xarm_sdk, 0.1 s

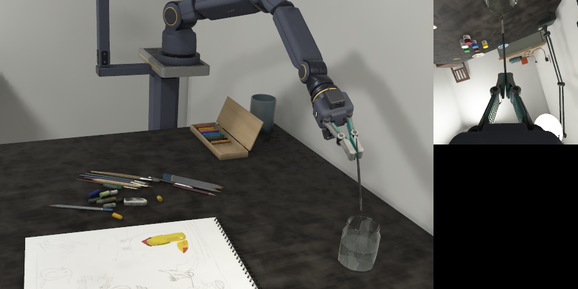R 865 91 251, 89 -9 -44, 23 94 26, 2. Camera 1597 -556 643, -83 40 -39, 40 91 7
arm.set_servo_cartesian([864.7, 91.5, 250.9, 149.8, 59.1, 139.9])
arm.set_gripper_position(20)

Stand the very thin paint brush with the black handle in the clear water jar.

arm.set_servo_cartesian([864.7, 92.1, 244.4, 149.2, 58.8, 139.4])
arm.set_gripper_position(22)
